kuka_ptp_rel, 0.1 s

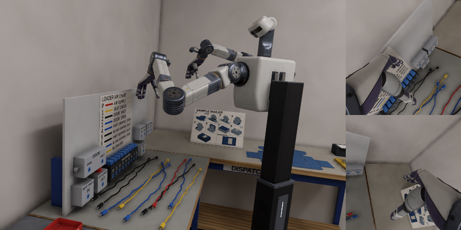R joints 106 6 -82 90 -111 95 -98, 538 91 537, 0 0 -100, 100 0 0, 96, tips 15 -12 123, 21 106 124, 4 106 125, -13 107 122, -28 104 102. L joints -8 65 36 120 67 -96 35, 416 466 421, -7 -18 -98, -94 -33 12, 96, tips 15 12 123, 21 -106 124, 4 -106 125, -13 -107 122, -28 -104 102. Torso joints 937. Base. Camera -927 1199 574, 82 -55 -16, -54 -84 7

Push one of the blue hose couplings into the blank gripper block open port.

R: PTP_REL {A1 0.11, A2 -0.05, A3 0.07, A4 -0.09, A5 0.09, A6 0.08, A7 -0.06}
L: PTP_REL {A1 1.64, A2 -3.11, A3 -5.08, A4 -0.01, A5 -4.95, A6 1.06, A7 2.88}
SET_torso({t1 -1.1})
